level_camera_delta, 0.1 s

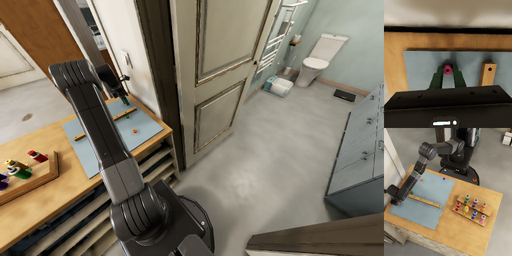R -446 552 724, 9 99 11, 78 0 -63, 22. Base. Head -45 48. Camera 576, 0 75 67, 100 0 0

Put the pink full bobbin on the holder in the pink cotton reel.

R500500500500500500479 B500500500
